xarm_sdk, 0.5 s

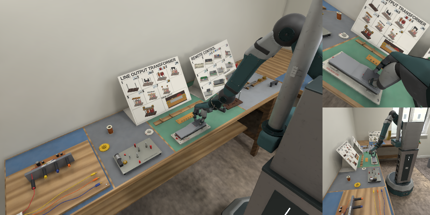R -84 531 57, -22 1 -98, 6 100 0, 10, tips 15 29 124, 15 65 125, 7 44 66. Base. Camera -697 -16 785, 45 65 -61, 79 -61 -6
arm.set_servo_cartesian([-84.3, 531.5, 57.0, -180.0, -12.5, 176.5])
arm.set_gripper_position(90)
arm.move_thumb(14.9, 29.4, 124.3)
arm.move_index(15.3, 65.5, 125.2)
arm.move_middle(6.6, 43.7, 66.5)
base.move(0.0, 0.0, 0.0)

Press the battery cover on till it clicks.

arm.set_servo_cartesian([-84.7, 531.2, 57.2, -180.0, -12.5, 176.5])
arm.set_gripper_position(137)
arm.move_thumb(15.3, 25.9, 124.3)
arm.move_index(15.4, 68.0, 125.2)
arm.move_middle(6.6, 43.6, 73.8)
